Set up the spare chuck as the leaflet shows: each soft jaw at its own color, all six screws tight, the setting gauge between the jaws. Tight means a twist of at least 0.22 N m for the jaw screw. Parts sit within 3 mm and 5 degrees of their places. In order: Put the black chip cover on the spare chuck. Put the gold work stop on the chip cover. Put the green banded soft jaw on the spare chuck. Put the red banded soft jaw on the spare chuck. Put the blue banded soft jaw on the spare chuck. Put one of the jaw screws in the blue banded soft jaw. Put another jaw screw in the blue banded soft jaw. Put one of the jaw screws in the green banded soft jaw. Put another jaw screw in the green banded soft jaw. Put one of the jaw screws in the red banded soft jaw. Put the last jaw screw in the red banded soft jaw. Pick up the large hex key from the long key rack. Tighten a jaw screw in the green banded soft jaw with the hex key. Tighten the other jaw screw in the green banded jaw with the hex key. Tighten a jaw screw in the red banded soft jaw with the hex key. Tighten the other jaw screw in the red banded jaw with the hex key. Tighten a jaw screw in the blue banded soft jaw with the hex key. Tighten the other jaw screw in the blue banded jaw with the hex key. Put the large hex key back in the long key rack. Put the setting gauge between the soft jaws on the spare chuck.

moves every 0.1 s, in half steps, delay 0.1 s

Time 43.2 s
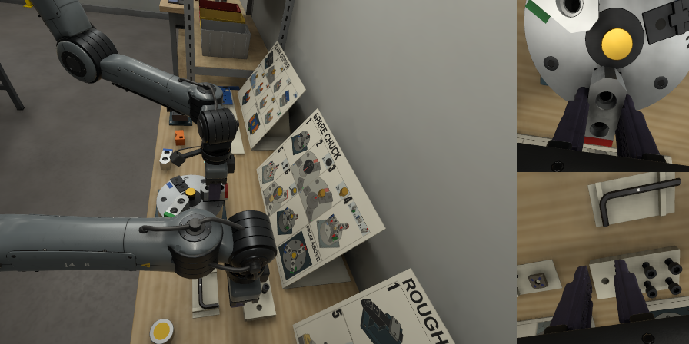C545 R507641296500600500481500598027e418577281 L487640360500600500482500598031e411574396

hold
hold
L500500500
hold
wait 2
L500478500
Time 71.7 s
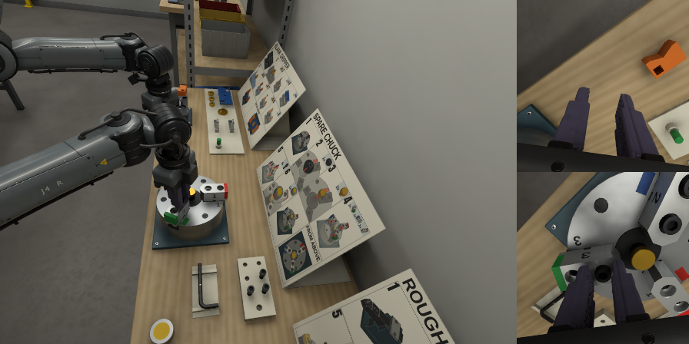C545 R469631347506600498533500594022e409578278 L441636417500600500556500583030e364575385

R545494473499494501500
R564508464499488501500
R577518454500480500500
R580526452500476500500
R582528453499476499500
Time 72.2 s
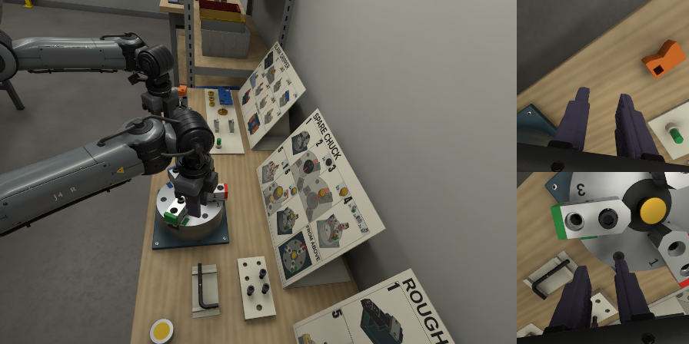C545 R487634336505600499519500598027e412577282 L441636416500600500556500583030e364575385

R582530453500474497500
R580532452501472499500
R579532453500472500500
R580532454499474499500
R577534454500478497500
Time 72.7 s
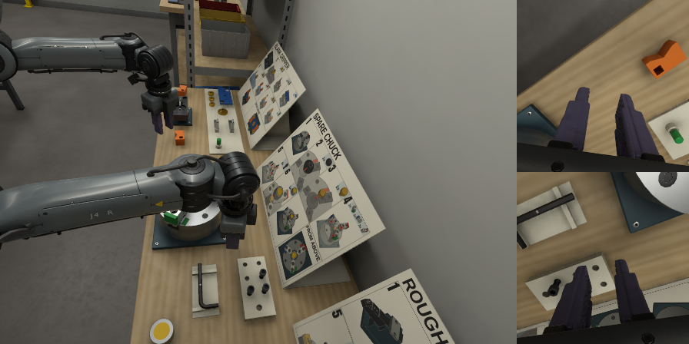C545 R507643324505600500495500600027e424575287 L441636417500600500556500583030e364575385

R572532457501480499500
R558526466500486500500
R541518477500492500500
R519510488
hold
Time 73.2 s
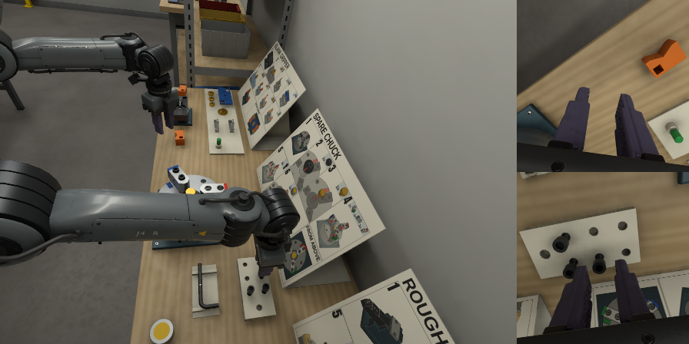C545 R523650315505600501481500598027e437570288 L441636416500600500556500583030e364575385

R500500500
hold
R500502500
R500514500
R500524500499500499500
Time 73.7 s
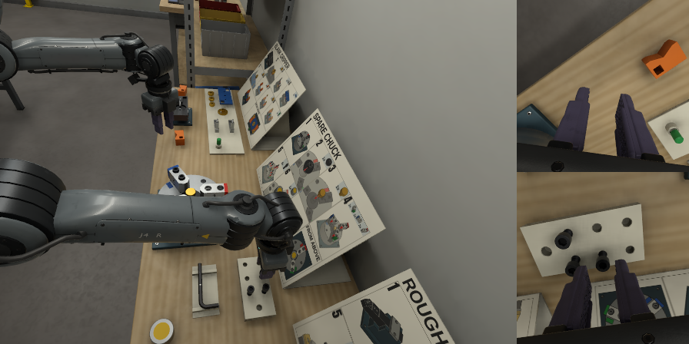C545 R523651315506600501481500598027e437569288 L441636416500600500556500583030e364575385

R500522500
R500516500500500500473
R500510500
hold
R500502500
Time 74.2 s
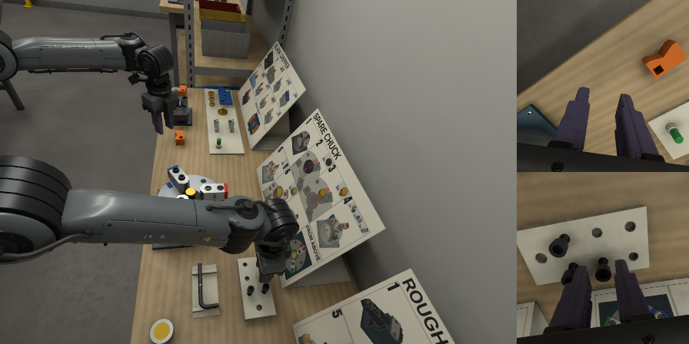C545 R523655315506600501481500598024e439569288 L441636416500600500556500583030e364575385

hold
hold
hold
hold
R500482500
R497460503
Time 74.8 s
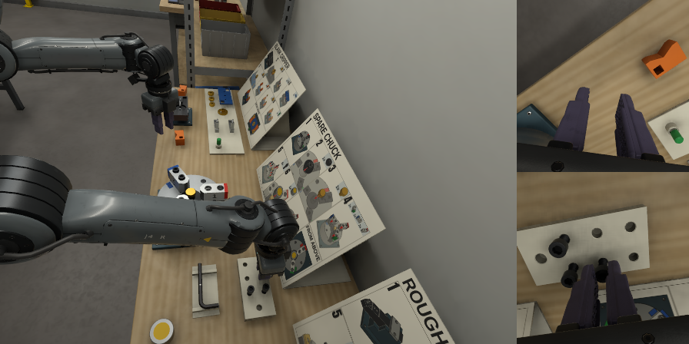C545 R523654315506600501481500598013e438569288 L441636417500600500556500583030e364575385

R487452506500502500500
R471452513500504500500
R445450523500510500500
R426448532500518500500
R417450537500522503500
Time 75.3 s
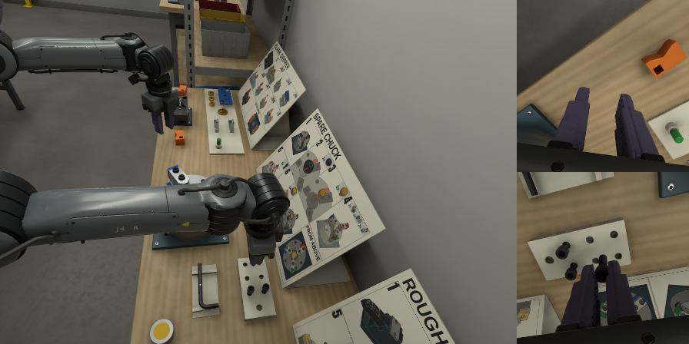C545 R512639319507600501489500599013e424575286 L441636416500600500556500583030e364575385

R416452536500526503500
R415456537500528500500
R410460538500528500500
R409464539500530503500
R410470538500528503500
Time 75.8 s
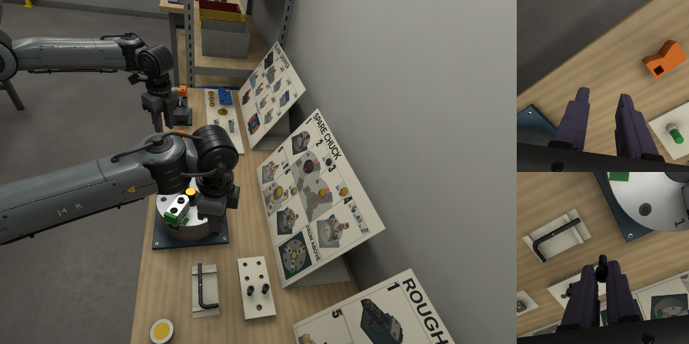C545 R488627330506600499516500599013e410578279 L441636416500600500556500583030e364575385

R410476538500524500500
R412482537500522500500
R428490530500516500500
R449496522500508500500
R475498512500504503500
